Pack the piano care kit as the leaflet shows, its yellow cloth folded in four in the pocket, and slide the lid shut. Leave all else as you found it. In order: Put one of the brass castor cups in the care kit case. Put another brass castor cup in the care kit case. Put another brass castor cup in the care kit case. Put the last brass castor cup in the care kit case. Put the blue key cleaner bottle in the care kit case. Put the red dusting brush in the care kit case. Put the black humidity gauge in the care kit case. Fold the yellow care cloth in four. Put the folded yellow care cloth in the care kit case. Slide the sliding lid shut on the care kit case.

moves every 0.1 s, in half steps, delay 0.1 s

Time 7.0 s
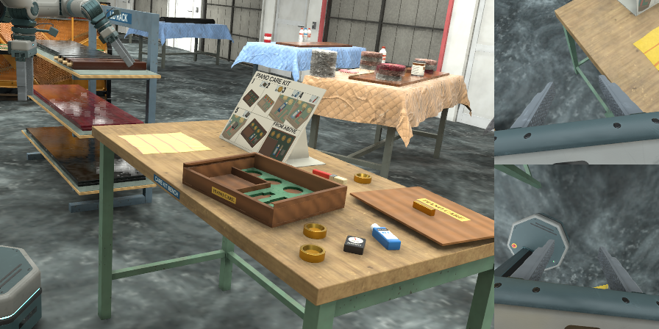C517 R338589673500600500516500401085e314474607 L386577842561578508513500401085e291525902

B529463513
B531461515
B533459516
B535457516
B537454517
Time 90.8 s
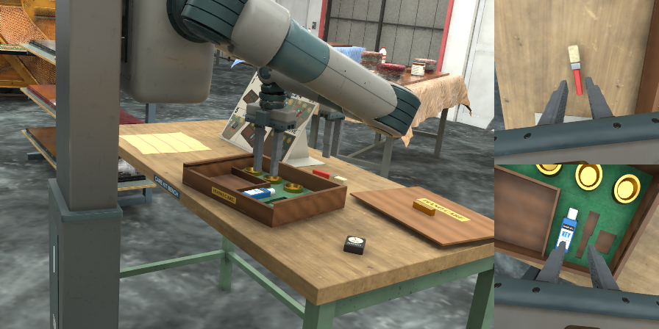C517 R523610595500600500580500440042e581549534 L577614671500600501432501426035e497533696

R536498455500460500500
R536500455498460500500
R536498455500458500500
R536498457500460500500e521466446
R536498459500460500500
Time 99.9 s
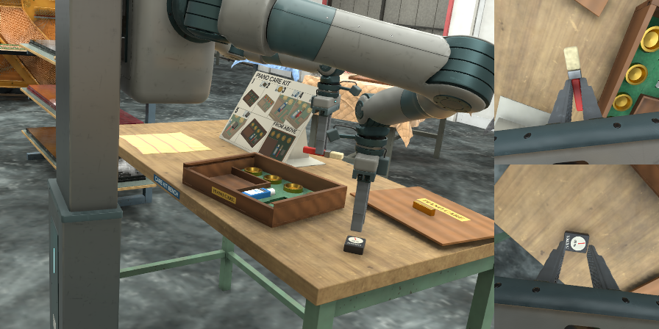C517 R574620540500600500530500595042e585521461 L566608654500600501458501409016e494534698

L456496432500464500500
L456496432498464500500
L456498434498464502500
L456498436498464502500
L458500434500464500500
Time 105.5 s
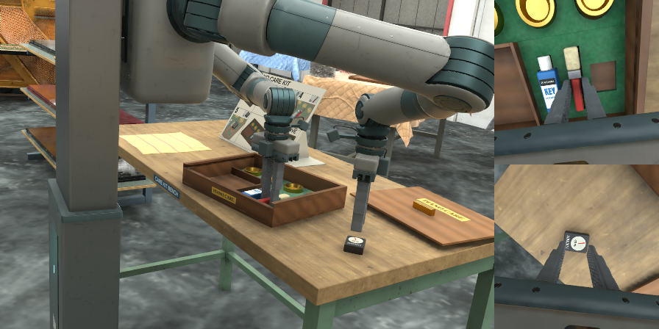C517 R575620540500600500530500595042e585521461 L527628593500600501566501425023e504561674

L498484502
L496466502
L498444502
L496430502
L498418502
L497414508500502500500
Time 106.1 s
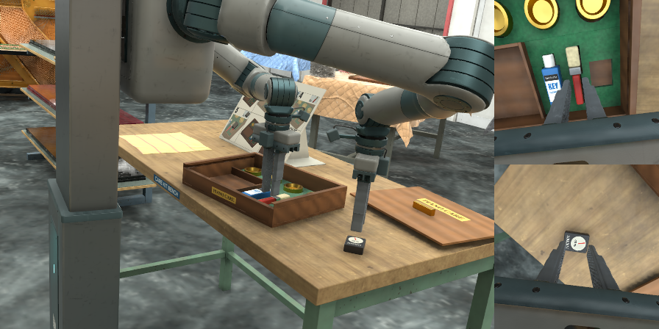C517 R574620540500600500530500595042e585521461 L527622593500600501566501425023e506557675

L504430518500512500500
L507454533500526500500
L510478545500536500500
L511488553500540500500e480456546
L511494555500540500500
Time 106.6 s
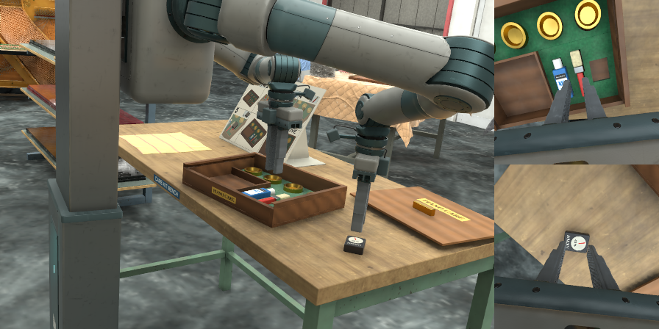C517 R575620540500600500530500595042e585521461 L528608597500600501559500419023e508548679

L513496553500540500500
L513496553500540500500
L513496553500540500500
L513496555500542500500
L513496557500542500500
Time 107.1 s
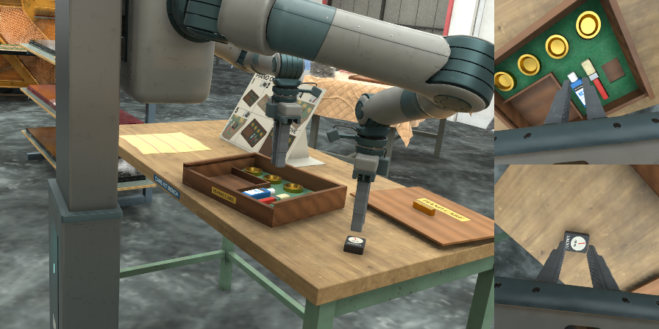C517 R574620540500600500530500595042e585521461 L531607609500600500529500404023e503541689

L513494557500540500500
L513492555500540500500
L513494555500540500500
L513494555500540500500
L513496553500540500500
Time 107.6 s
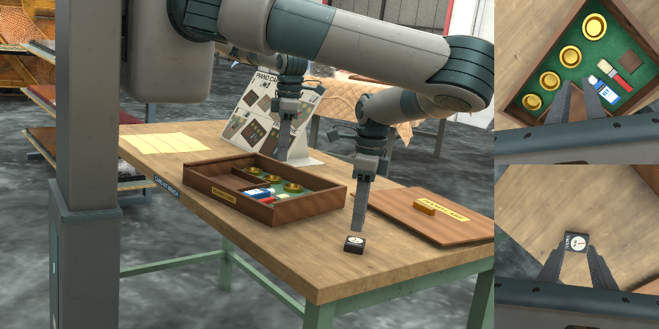C517 R574620540500600500530500595042e585521461 L535606622500600500499500400023e496534697

L513496555500540500500
L513496553500542500500
L511496555500542498500
L513496553500542498500
L513496553500540498500
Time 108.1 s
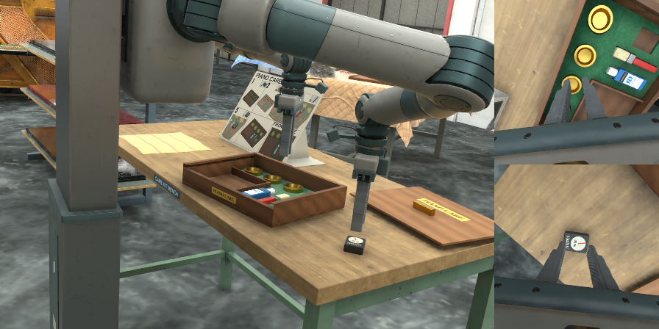C517 R574620540500600500530500595042e585521461 L538605632500600500471500404023e489530702

L513496555500540500500e478474518
L511496555500540500500
L511498555500540500500
L511496555500540500500
L511496553500540500500
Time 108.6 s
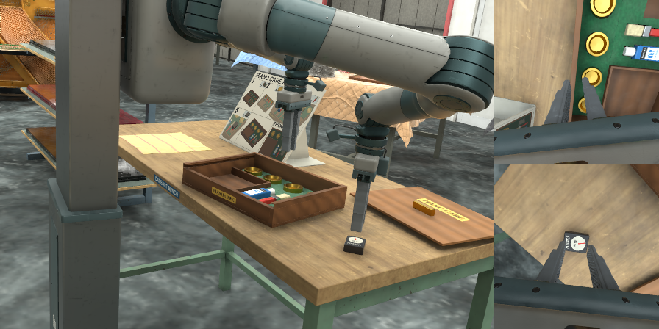C517 R574620540500600500530500595042e585521461 L541605644500600499443499418023e483525707

L511496553502540500500
L511494551502540498500
L511494551500540498500
L512494547500536500500
L510496541500532500500
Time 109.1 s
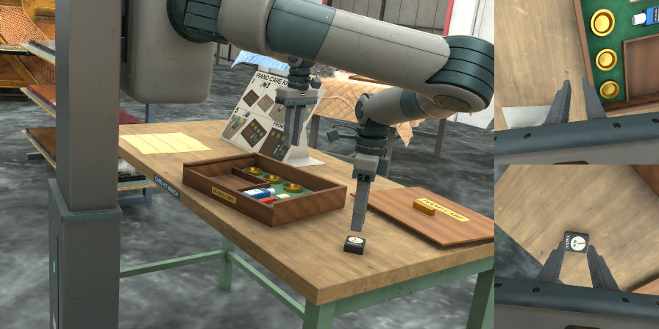C517 R574620540500600500530500595042e585521461 L544604657500600500419500441023e479522709

L507496533500526500500
L506496525500520500500
L503496514
hold
L498498502
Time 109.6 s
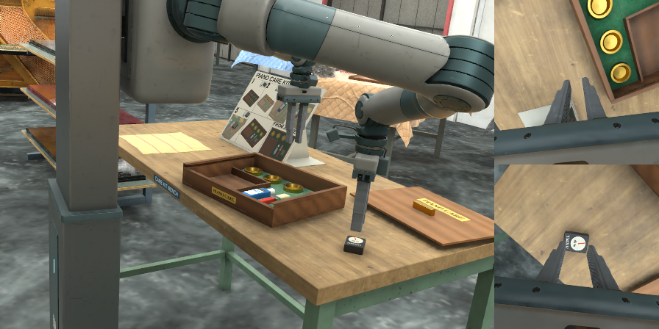C517 R574620540500600500530500595042e585521461 L546604664499600499410499456023e477520710

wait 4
L498498498
hold
hold
R496500498500500500528 L498498498
R496504498
R496512498
R498520500
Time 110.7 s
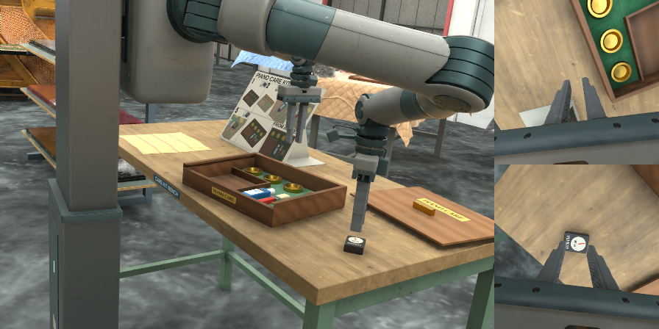C517 R574620540500600500530500595042e585522461 L546604664499600499410499457023e477520710

R498528500
R498534500
R498536498
R496538498
R496532498
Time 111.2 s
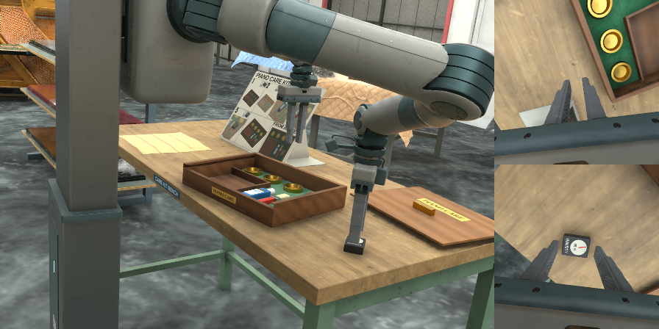C517 R574625540500600500530500595070e585525462 L546604664499600499410499457023e477520710

R498526500
R498514500
hold
hold
hold
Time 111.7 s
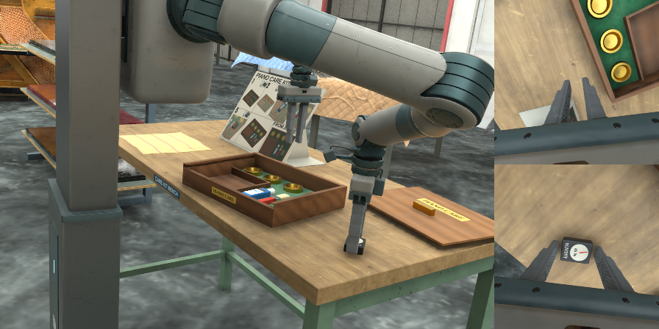C517 R574631540500600500530500595070e585528463 L546604664499600499410499457023e477520710

R498498498500500500497
hold
R498498500500500500497
R498498500500500500497
R498498500500500500497
R500498500500500500497
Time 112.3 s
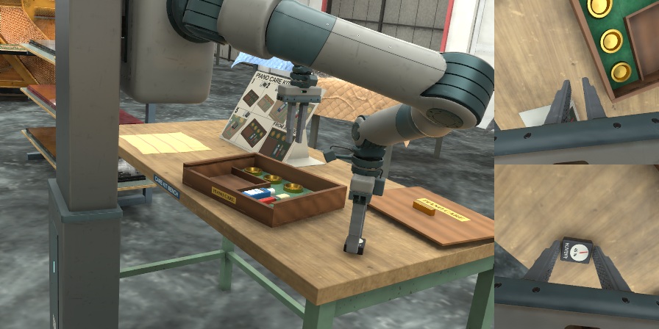C517 R574631540500600500530500595063e585528463 L546604664499600499410499457023e477520710

R500498500500500498497
R498498500500500498497
R498500500500500500497
R498500498500500500497
R498498500500500500497
R498498498500500500497
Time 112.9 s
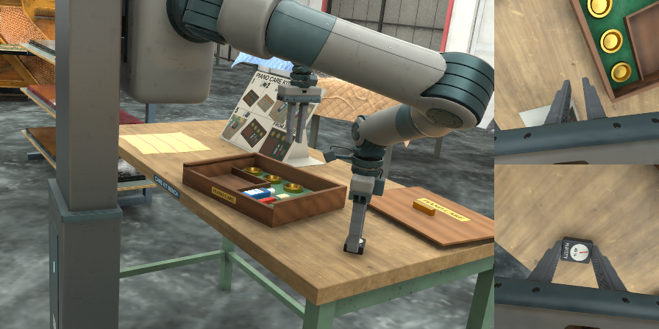C517 R574631540500600500530500595056e585528463 L546604664499600499410499457023e477520710

hold
R498498500500500500497
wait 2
R498486500
R500472498
R500452500
R498436500
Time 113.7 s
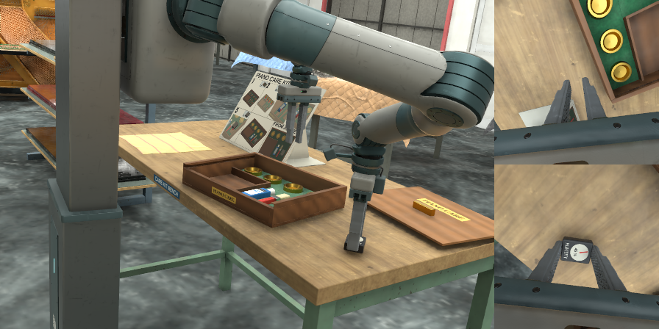C517 R574630540500600500530500595056e585527463 L546604664499600499410499457023e477520710

R498420500
R496412500e503452488
R487418509500504500500e508456505
R476432524500508500500
R462456545500516500500
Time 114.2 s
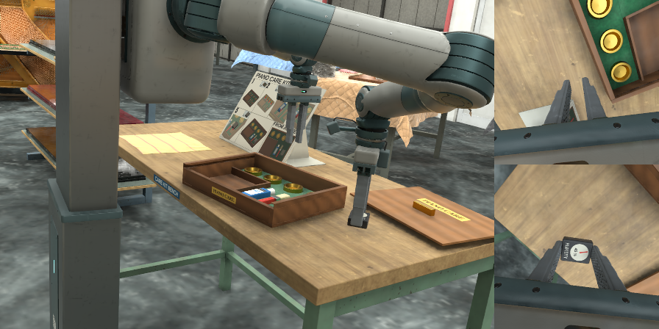C517 R574614540500600500531500595056e585519460 L546604664499600499410499457023e477520710

R448476563500522500500
R439490573498524500500
R435496576500526500500 L498500500
R433498576500526500500
R431498574500526500500e520522606
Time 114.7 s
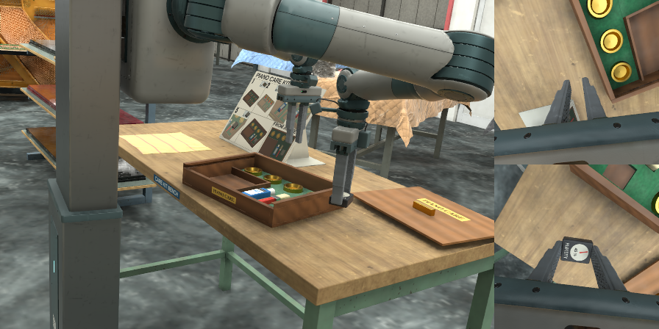C517 R565608551500600500543500590056e590520475 L546604664499600499410499457023e477520710

R431498574500526500500
R433498574500526500500
R433500576502526502500
R435500576502526502500
R437502572500526500500
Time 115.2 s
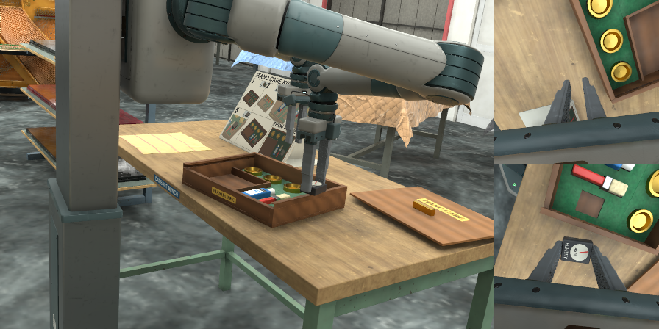C517 R549608569500600500562500579056e593526499 L546604664499600499410499457023e477521710

R441508569500526500500
R453526554500520500500
R466546539502514500500
R482560520
R491564507
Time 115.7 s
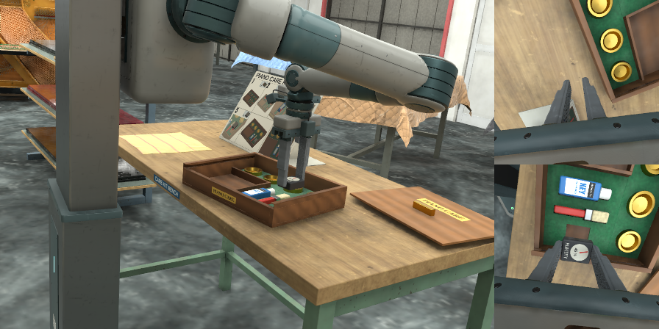C517 R538612583500600499574500567056e590534518 L546604664499600499410499457023e477521710

R496556500
R496544498
R496526498
hold
hold
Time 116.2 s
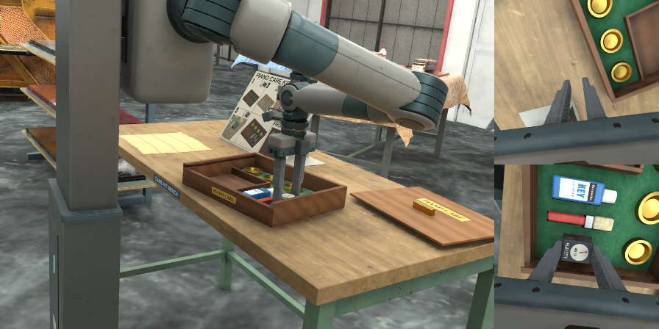C517 R537624585500600500575500566056e588542519 L546604664499600499410499457023e477521710

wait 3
R500498496
hold
hold
R500498496
hold
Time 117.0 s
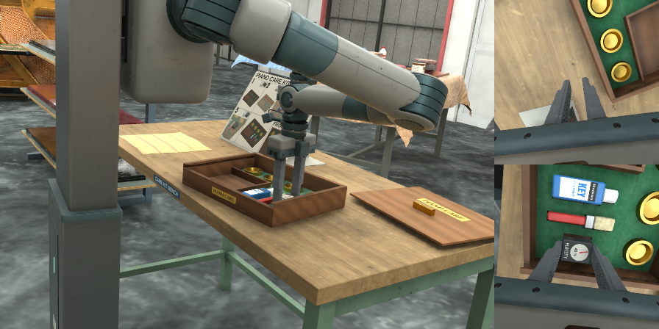C517 R537624584500600500575500567056e588542518 L546604664499600499410499457023e477521710

hold
hold
R498502498
R498506498
R496510500
R496512500
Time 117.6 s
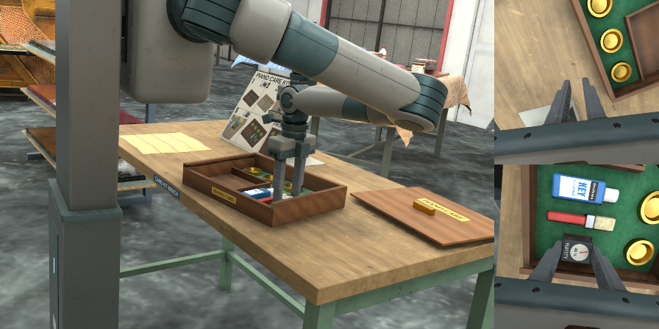C517 R537625584500600500575500567056e588542518 L546604664499600499410499457023e477521710

R496512500
R498512500
R500512498
R500514498
hold
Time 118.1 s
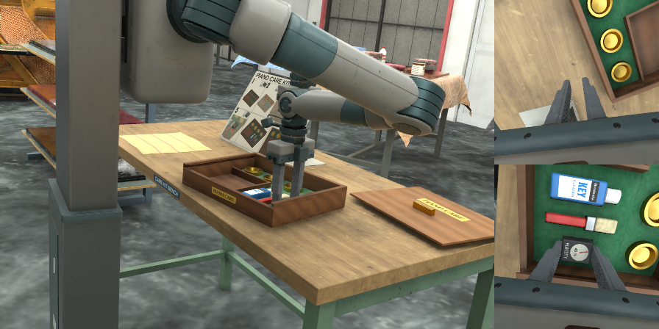C517 R537628585500600500575500567056e587544518 L546604664499600499410499457023e477521710

R498504498
R498498498
hold
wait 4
R498498498500500500508
hold
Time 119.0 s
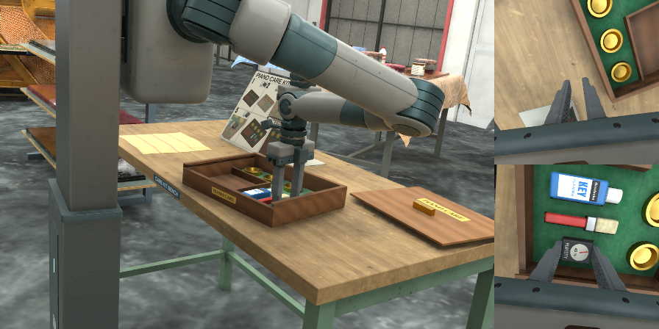C517 R537629584500600500575500567056e587545518 L546604664499600499410499457023e477521710

hold
hold
R500484498
R500468498
R498448498
R498434498
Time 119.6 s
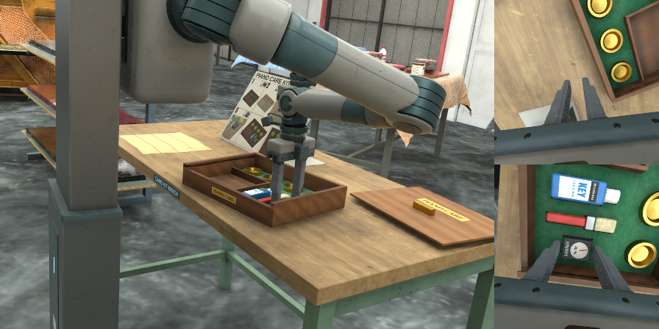C517 R537625584500600500575500567064e587544518 L546604664499600499410499457023e477521710

R500420500
R506412505
R520422520498506500500
R539440536498510500500
R559460552500516500500
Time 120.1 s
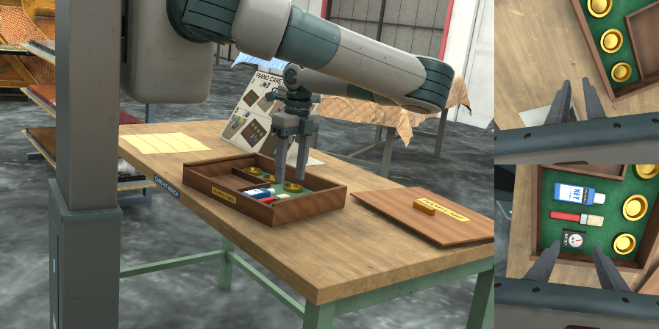C517 R539609587500600500576500565064e590534520 L546604664499600499410499457023e477521710

R573472561500518500500
R578476566500520500500
R578478568500520500500
R574478567502518498500
R572480567502518498500
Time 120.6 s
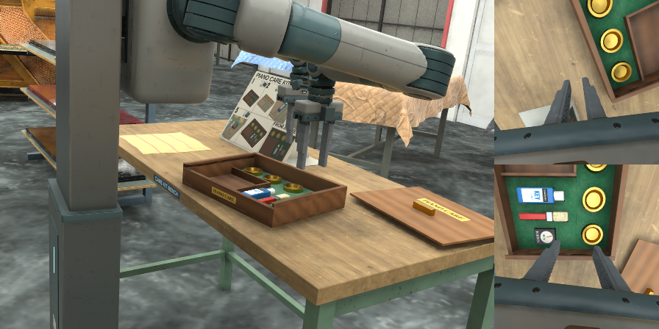C517 R555603601500600499584501554064e591528524 L546604664499600499410499457023e477521710

R565482560502516498500e495484536
R559486554500516498500e495484534
R548488543500512498500
R537490532500510498500
R522492518
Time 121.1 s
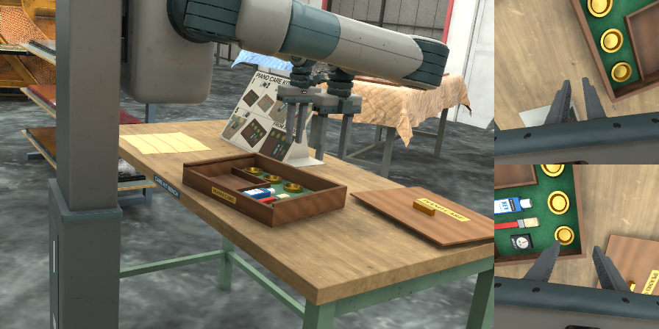C517 R568600613500600499590501544064e590524531 L546604664499600499410499457023e477521710

hold
hold
R498498496502500500500
hold
hold
